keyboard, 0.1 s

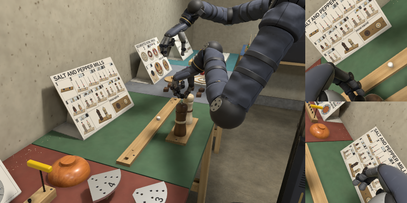R 99 238 1114, 2 100 -8, -96 0 -27, 68, tips 15 5 124, 24 88 126, 6 88 126, -10 40 66, -21 39 59. L 129 377 954, 0 100 0, 93 0 -37, 11, tips 15 -34 124, 24 -60 125, 6 -59 125, -10 -43 56, -22 -42 51. Base. Camera 579, 1 39 92, 100 -2 0

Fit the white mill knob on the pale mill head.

R> a1 f5 s1 x11 thumb 0 7 0 index 0 -8 0 middle 0 -8 0 L> f3 x11
